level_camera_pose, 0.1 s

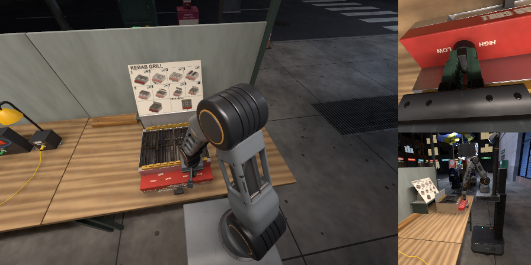R -32 676 319, 0 100 0, -99 0 -15, 11. Base. Head -8 50. Camera 802, 0 77 64, 100 0 0
R492669330500600500401500485011 B500500500 E500500

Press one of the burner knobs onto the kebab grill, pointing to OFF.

R492670330500600500401500485000
